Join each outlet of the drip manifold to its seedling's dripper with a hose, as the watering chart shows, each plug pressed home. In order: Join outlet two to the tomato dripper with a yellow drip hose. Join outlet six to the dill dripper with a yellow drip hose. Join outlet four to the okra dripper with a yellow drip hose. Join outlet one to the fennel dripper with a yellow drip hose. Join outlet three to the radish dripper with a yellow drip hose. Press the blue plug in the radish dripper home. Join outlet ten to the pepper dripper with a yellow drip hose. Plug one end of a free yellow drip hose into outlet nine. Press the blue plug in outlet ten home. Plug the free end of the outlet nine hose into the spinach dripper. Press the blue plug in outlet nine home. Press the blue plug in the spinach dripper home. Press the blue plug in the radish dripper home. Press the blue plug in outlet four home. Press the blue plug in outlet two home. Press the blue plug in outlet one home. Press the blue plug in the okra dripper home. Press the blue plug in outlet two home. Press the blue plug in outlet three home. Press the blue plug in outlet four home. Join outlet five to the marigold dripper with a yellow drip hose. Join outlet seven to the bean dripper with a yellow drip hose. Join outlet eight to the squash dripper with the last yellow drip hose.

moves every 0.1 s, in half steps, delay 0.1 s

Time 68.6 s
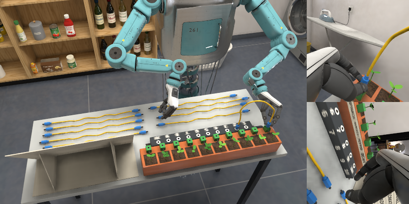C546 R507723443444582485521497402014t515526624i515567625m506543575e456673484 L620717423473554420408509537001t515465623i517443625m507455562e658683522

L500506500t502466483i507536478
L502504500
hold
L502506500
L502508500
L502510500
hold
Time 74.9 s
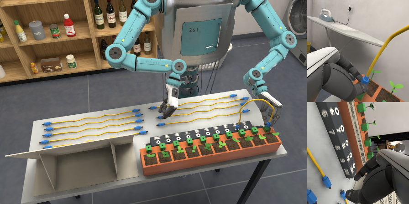C546 R507723443444582485521497402014t515526624i515567625m506543575e456673484 L621717423473554420408508537000t514465623i516444625m507455562e658683523

L504506499
L502508500
hold
L502510500
L504508497
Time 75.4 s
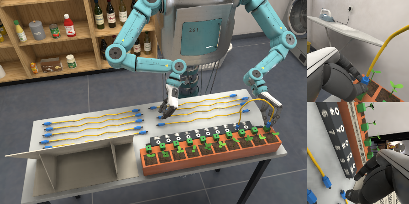C546 R507723443444582485521497402014t515526624i515567625m506543575e456673484 L621717423473554420408508537000t514465623i516444625m507455562e658684523

L506506497
L504506499
hold
L502508500
hold
hold
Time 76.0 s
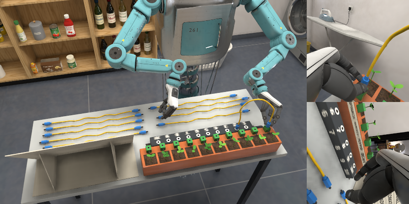C546 R507723443444582485521497402014t515526624i515567625m506543575e456673484 L621717423473554420408508537000t514465623i516444625m507455562e658684523

L504506497
L503506495
L502506498
hold
L502508500
hold
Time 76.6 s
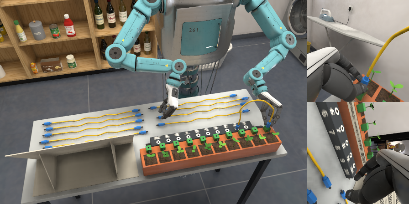C546 R507723443444582485521497402014t515526624i515567625m506543575e456673484 L621717423473554420408508537000t514465623i516444625m507455562e658684523

L502508498
L501506496
L501506494
L502504491
L499502494
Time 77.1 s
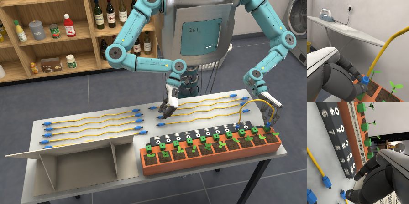C546 R507723443444582485521497402014t515526624i515567625m506543575e456673484 L621717423473554420408508537000t514465623i516444625m507455562e658684523

L500504498
L498506500
hold
L500508498t504467484
hold
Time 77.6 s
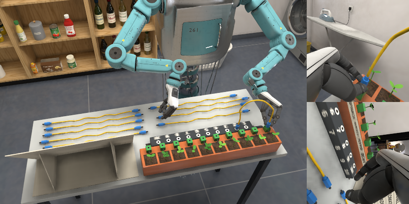C546 R507723443444582485521497402014t515526624i515567625m506543575e456673484 L621717423473554420407508537000t514465623i516444625m507455562e658684523

L498506498
L497504496
L497504494
L497502496
L498502498
L500504500
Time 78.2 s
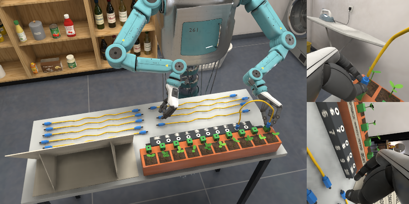C546 R507723443444582485521497402014t515526624i515567625m506543575e456673484 L621717423473554420407508537000t514465623i516444625m507455562e658684523

hold
L498506498
L498508498
hold
L500508498
L499506496
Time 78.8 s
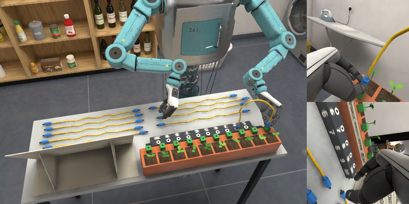C546 R507723443444582485521497402014t515526624i515567625m506543575e456673484 L621717423473554420407508537000t514465623i516444625m507455562e658684523

L501504496
hold
L499502496
hold
L500504498
L500506500
L500508498
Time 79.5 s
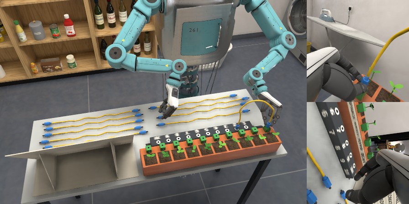C546 R507723443444582485521497402014t515526624i515567625m506543575e456673484 L621717423473554420408508537000t514465623i516444625m507455562e658684523

L500508498
hold
L501506496
L501504496
hold
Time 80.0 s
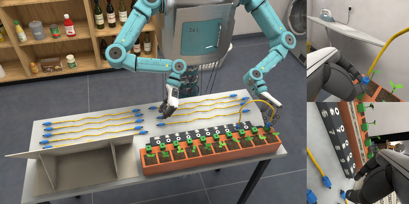C546 R507723443444582485521497402014t515526624i515567625m506543575e456673484 L621717423473554420408508537000t514465623i516444625m507455562e658684523

L501502494
L501502496
L500504500
L500506500
L500508498
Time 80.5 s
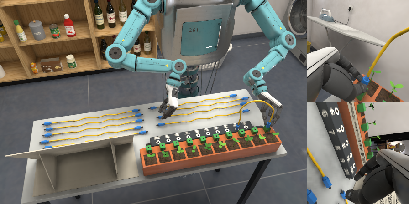C546 R507723443444582485521497402014t515526624i515567625m506543575e456673484 L621717423473554420408508537000t514465623i516444625m507455562e658684524

hold
L502508498
L501506496
L499504496
L500506498
L498508500
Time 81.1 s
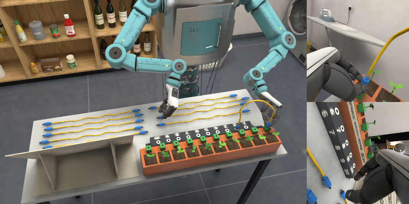C546 R507723443444582485521497402014t515526624i515567625m506543575e456673484 L621717423473554420408508537000t514465623i516444625m507455562e658684524

hold
L500510498
L500510498
L500508498
L497506496
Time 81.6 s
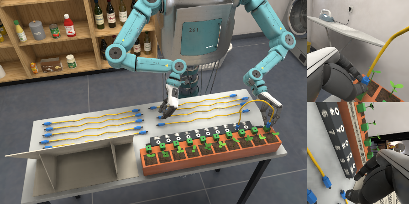C546 R507723443444582485521497402014t515526624i515567625m506543575e456673484 L621717423473554420408508537000t514464623i516444625m507455562e658684524

L498506498
L500508500
hold
L498510500
L500510498
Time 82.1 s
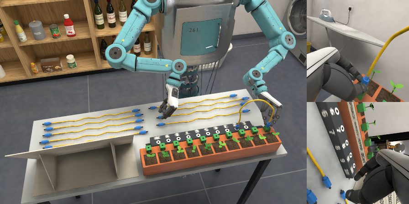C546 R507723443444582485521497402014t515526624i515567625m506543575e456673484 L621717423473554420407508537000t514464623i516444625m507455562e658685524

L499506496
L498506498
L498508500
hold
L498508500
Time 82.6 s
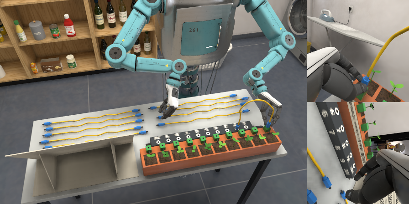C546 R507723443444582485521497402014t515526624i515567625m506543575e456673484 L621717423473554420407508537000t514464623i516444625m507455562e658685524

L498510500
L498508498
L498506498
hold
L500506500
L500508500
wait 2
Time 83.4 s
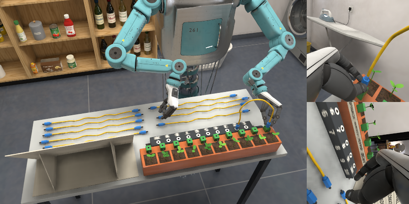C546 R507723443444582485521497402014t515526624i515567625m506543575e456673484 L621717423473554420408508537000t514464623i516444625m507455562e658685524

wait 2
L500510500
L500512500
L500514500t505468484
L498514498
L498514498
hold
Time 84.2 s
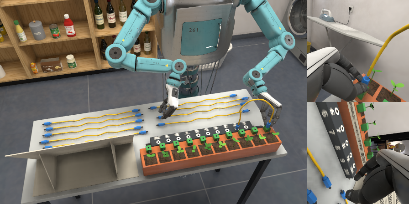C546 R507723443444582485521497402014t515526624i515567625m506543575e456673484 L621718423473554420407509537000t515464623i516444625m507455562e657685524

L498514500
hold
L498514498
hold
L498514498
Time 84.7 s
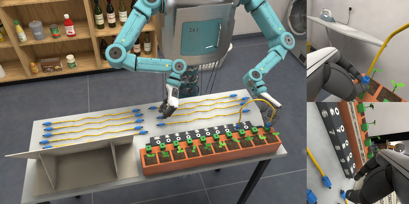C546 R507723443444582485521497402014t515526624i515567625m506543575e456673484 L621718423473553420407509537000t516464623i516444625m507455562e657685524

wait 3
L498508498
L498502498
L498496498
L498492498
L498490498
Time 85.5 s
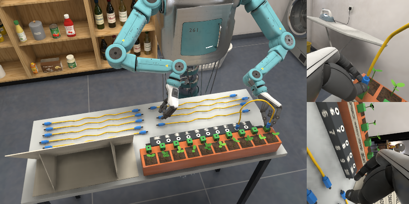C546 R507723443444582485521497402014t515526624i515567625m506543575e456673484 L621718423473554421407508537000t515464623i516444625m507455562e657685524

L498490500
hold
L500494500
L500496500
L500498500
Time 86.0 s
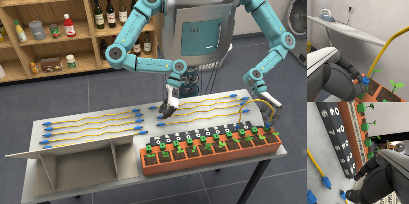C546 R507723443444582485521497402014t515526624i515567625m506543575e456673484 L621718423473555421408508537000t513464623i516444625m507455562e657685524

hold
hold
L500500500
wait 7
Lt505471487i507532481
Lt502486495i503516493
Lt500501500i500499500
hold
Lt500501500i500499500
Lt500501500i500499500
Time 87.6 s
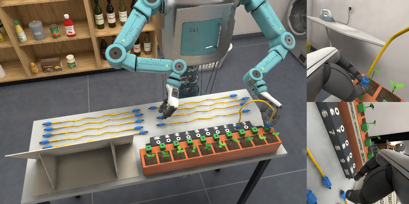C546 R507723443444582485521497402014t515526624i515567625m506543575e456673484 L621718423473554420408508537004t513467623i516441625m507455562e657685524

Lt501503500i500497500
Lt501508500i499492499m500501505
Lt502508501i499492500m500501504
Lt501504501m500501508
Lm500500505
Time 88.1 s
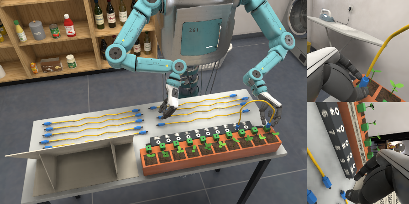C546 R507723443444582485521497402014t515526624i515567625m506543575e456673484 L621718423473554420408508537015t515474624i515433625m507456567e657685524

hold
Lm500500502
L501496508m500500502
L506492519m500500502
L510488531m500500502
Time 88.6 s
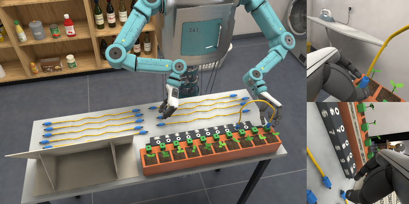C546 R507723443444582485521497402014t515526624i515567625m506543575e456673484 L621717424473554420408508537015t515474624i515432625m507456572e659685525

L511484539m500500502
L515480548
L519476556
L513480567504502497500e538480540
L498488576507504493500e533480536
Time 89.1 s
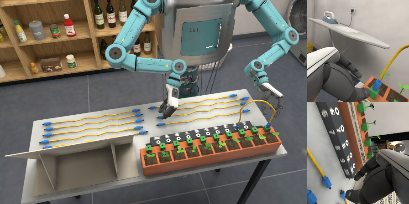C546 R507723443444582485521497402014t515526624i515567625m506543575e456673484 L625712437473555421408509537014t515474624i515432625m507457574e667682535

L487496572514508485500e524486528
L485502560518512478500e517488515
L486504545521514474500e511486504
L486504535523514473500e507486497
L489504527524514475500e504488489
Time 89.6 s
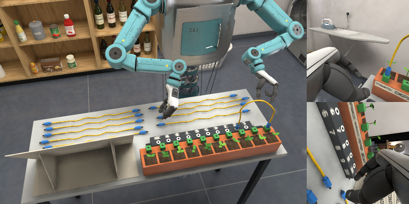C546 R507723443444582485521497402014t515526624i515567625m506543575e456673484 L622712454477570432414518548014t515474624i515432625m507457574e672678538

L490506520524514475500
L488508514524516475500
L488506512522516476500
L488508512521514474500
L487510508523514473500
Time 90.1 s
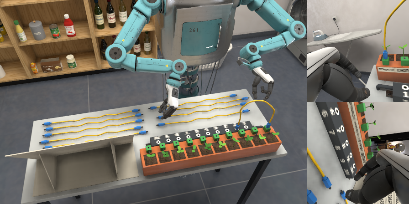C546 R507723443444582485521497402014t515526624i515567625m506543575e456673484 L620714459488586451427526563014t515474624i515432625m507457574e671677534

L487512507524514475500
L489512506522514476500
L489512506522514476500e486492468
L489512504524514475500
L488514502523514473500
